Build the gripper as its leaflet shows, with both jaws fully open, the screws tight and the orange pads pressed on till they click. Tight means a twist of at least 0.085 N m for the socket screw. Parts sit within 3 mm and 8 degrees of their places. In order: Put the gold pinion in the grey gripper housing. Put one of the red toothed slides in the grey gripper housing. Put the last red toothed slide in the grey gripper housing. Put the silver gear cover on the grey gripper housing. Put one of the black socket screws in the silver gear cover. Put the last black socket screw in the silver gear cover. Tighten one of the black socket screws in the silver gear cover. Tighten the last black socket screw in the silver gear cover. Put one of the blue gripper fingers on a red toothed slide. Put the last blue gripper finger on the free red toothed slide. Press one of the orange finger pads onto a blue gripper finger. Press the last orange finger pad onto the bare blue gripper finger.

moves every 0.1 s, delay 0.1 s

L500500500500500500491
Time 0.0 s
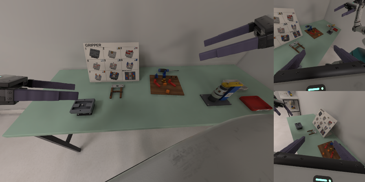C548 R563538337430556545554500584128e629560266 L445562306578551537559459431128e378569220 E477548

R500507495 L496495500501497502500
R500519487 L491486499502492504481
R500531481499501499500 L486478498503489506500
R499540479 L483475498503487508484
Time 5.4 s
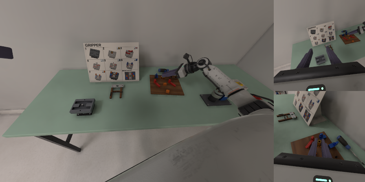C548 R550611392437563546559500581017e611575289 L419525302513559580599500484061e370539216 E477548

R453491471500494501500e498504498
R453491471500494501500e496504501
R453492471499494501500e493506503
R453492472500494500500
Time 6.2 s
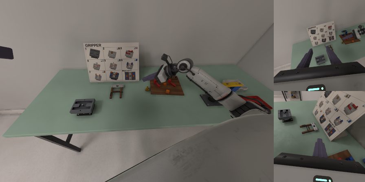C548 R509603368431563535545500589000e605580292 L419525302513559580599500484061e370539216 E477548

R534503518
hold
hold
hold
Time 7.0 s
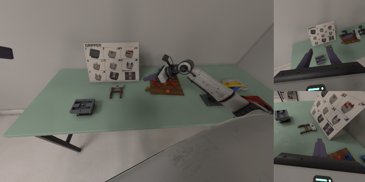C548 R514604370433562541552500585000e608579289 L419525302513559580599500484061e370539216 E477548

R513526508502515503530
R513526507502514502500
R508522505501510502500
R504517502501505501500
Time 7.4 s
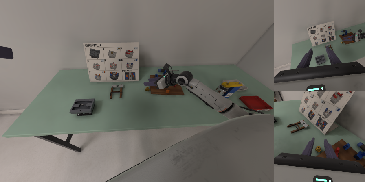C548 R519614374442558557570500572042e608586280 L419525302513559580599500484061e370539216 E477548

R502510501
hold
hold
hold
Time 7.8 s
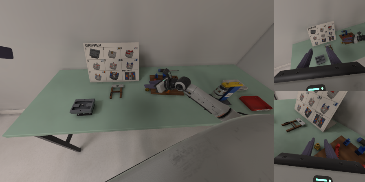C548 R520619374444557560573500569042e607589277 L419525302513559580599500484061e370539216 E477548

hold
R498508498500500500493
R497515497500500500486
R498517498
R500514499
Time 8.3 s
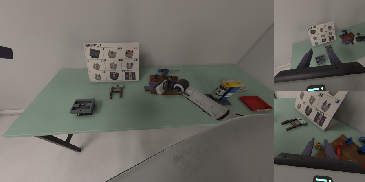C548 R520623374444557560573500569042e606590276 L419525302513559580599500484061e370539216 E477548

R500508500
R500503500
hold
R500500500500500500472
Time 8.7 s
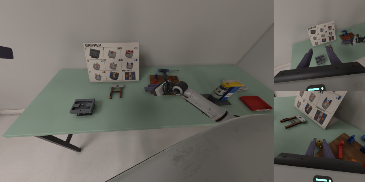C548 R520626374444557560573500569028e605591276 L419525302513559580599500484061e370539216 E477548

hold
hold
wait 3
R492491495500499500500
R483483489500497500500
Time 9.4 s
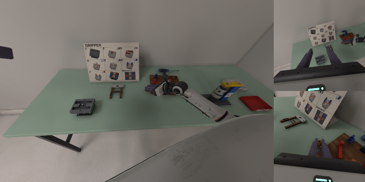C548 R520626374444557560573500569017e605591276 L419525302513559580599500484061e370539216 E477548

R470483482500494500500
R458489475500492500500
R453491472500491500500
R453491472500490500500
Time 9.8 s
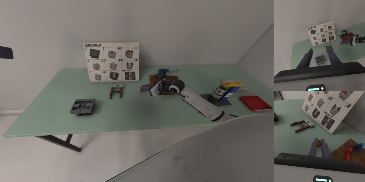C548 R507620366439558555567500574017e601594278 L419525302513559580599500484061e370539216 E477548

R453491473500490501500
R452492473500491501500
R452492474500491500500
R452491476500490500500
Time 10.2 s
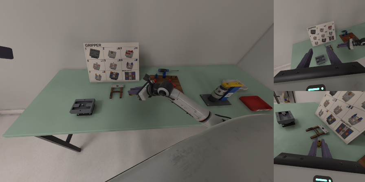C548 R486616354432557546556500583017e591598281 L419525302513559580599500484061e370539216 E477548

R451491477500490500500
R451491478500490500500
R450491479500490501500
R450492480500490501500
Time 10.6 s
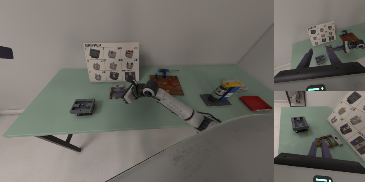C548 R464613344426558535543500590017e576601288 L419525302513559580599500484061e370539216 E477548

R450491481500490500500
R450490483500490500500
R449491485500490500500
R449491486500491501500
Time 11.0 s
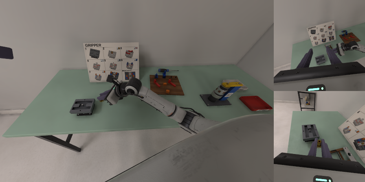C548 R441609335422558524529500596017e558600294 L419525302513559580599500484061e370539216 E477548

R452491487500491501500
R458494489500492500500
R471501492500494500500
R485508496500497501500
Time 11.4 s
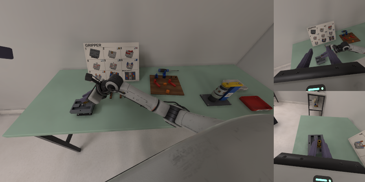C548 R420606330419558512515500599017e541594298 L419525302513559580599500484061e370539216 E477548

R495507499
hold
hold
hold
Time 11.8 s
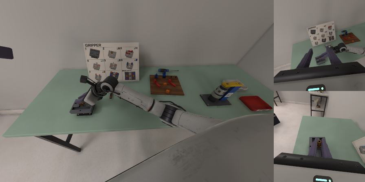C548 R416608329419557510512500599017e538593298 L419525302513559580599500484061e370539216 E477548

R500500501
hold
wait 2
R500501500
R499503500
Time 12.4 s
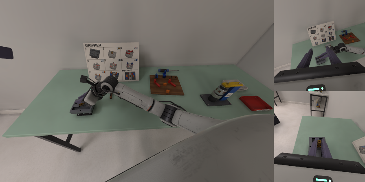C548 R416608329419557510512500599017e538593298 L419525302513559580599500484061e370539216 E477548

R498505499
R499505499
R500505500
R500505501
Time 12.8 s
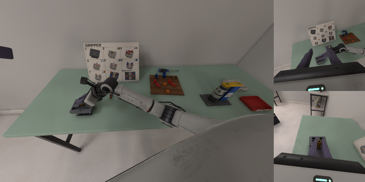C548 R415610329419557510512500599017e538594297 L419525302513559580599500484061e370539216 E477548

R500506500
R500507500
R500510501
R499508501
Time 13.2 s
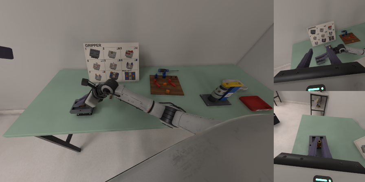C548 R415612329419557510512500599017e538594297 L419525302513559580599500484061e370539216 E477548

R500504501500500500500
R500504500
R500504500
hold
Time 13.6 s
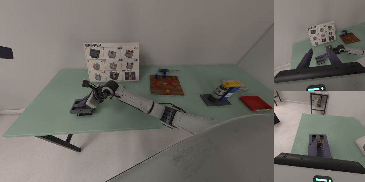C548 R415615329419557510512500599017e538595296 L419525302513559580599500484061e370539216 E477548

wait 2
R500501501
R500500501500500499514
R500500500500500499509
hold
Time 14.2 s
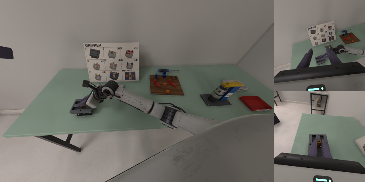C548 R415615329419558510512500599017e538594296 L419525302513559580599500484061e370539216 E477548

hold
hold
hold
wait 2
R501486501500501500500
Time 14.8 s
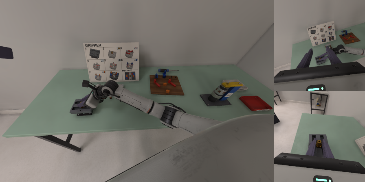C548 R415615329419558510512500599026e538594296 L419525302513559580599500484061e370539216 E477548

R506474504500502500504
R523480513500505500500e514501503
R539493522500508500500e528508499
R547500526500510500500
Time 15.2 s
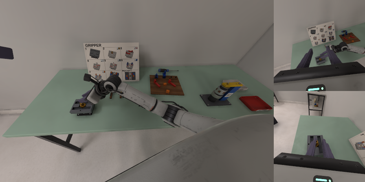C548 R422607333420558515518500598026e541594298 L419525302513559580599500484061e370540216 E477548

R548502527500511500500
R548503527500511500500
R549503527500511500500
R549503527500511500500
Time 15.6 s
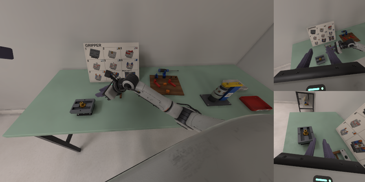C548 R444608344423558528534500594030e557597297 L419525302513559580599500484061e370539216 E477548

R549504527500511500500
R549504527500510500500
R549503527500510500504
R548503526500511500500e527499490
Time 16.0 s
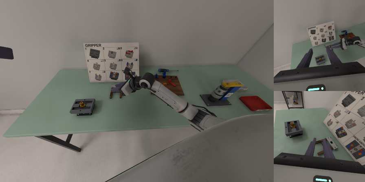C548 R466609356428557540549500587030e572598293 L419525302513559580599500484061e370540216 E477548

R549503526500511500500e525499489
R549503527500511500500
R549503527500511500500
R549503526500511499500
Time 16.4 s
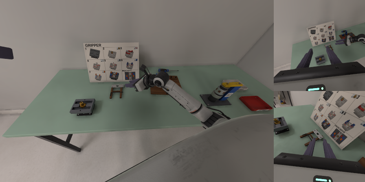C548 R488610368436557551563501578034e585597289 L419525302513559580599500484061e370539216 E477548

R550503526500511499500
R550503526500511500500
R550504526500511500500
R549504526500511500500
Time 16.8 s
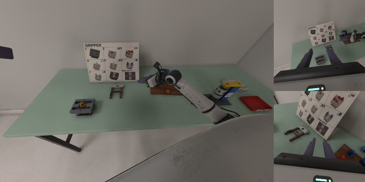C548 R510612379445557561575501567034e595594285 L419525302513559580599500484061e370539216 E477548

R548503526500511500504
R546503524500511499500
R541504521500509499500
R528509514500506500500
